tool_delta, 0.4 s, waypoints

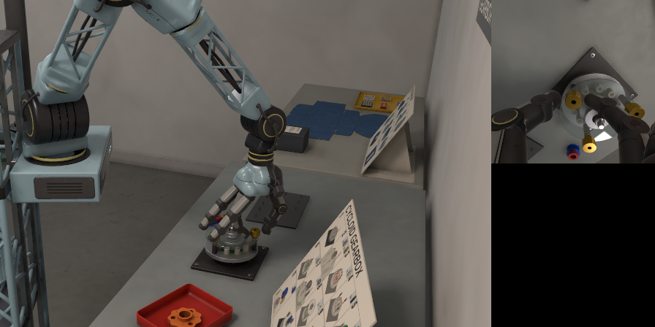R 60 690 1294, -1 100 0, -91 -1 -41, 33, tips 0 -29 176, 30 125 157, 0 27 178, -30 125 156. Camera 792, 2 37 93, 100 -5 0

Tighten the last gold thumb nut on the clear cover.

R500501500500500500492t500509500i500500500m500495501r500500500
